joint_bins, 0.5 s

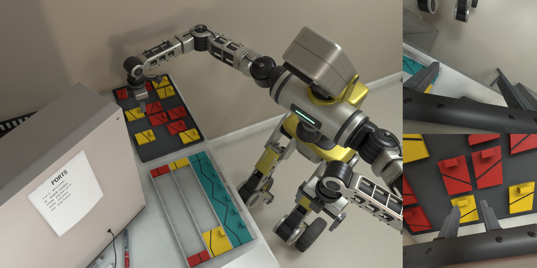R joints 61 88 -63 81 90 -87 12, 361 -574 65, 1 1 -100, 33 95 1, 38. L joints 102 60 -76 130 -70 104 -107, 309 209 197, 0 0 -100, 0 100 0, 110. Torso joints 297. Base. Camera 872 309 1176, -42 -44 -80, -72 69 1

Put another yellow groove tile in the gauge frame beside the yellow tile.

126 128 127 118 129 132 118 88 128 128 128 128 128 128 128 255 128 128 128 128
